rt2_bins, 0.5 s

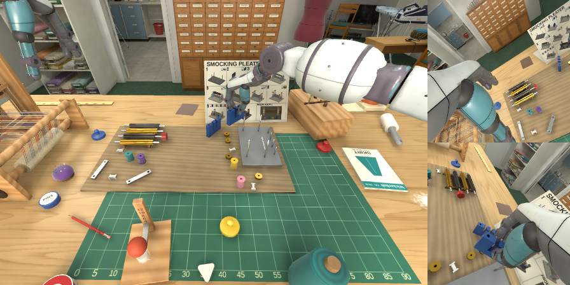R 863 -93 170, 0 1 -100, 69 72 0, 9, tips 22 45 153, 33 75 154, 9 74 154. L 645 360 436, 0 0 -100, -100 0 0, 119, tips 21 13 152, 30 -130 154, 6 -130 154. Base. Head 0 41. Camera 194 0 583, 75 0 -66, 0 -100 0

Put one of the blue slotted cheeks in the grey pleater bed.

0 145 99 146 128 128 58 255 128 128 128 128 128 128 128 128 128 128 128 128 128 128 128 0 128 128 128 128 128 128 128 128 128 128 128 128 128 128
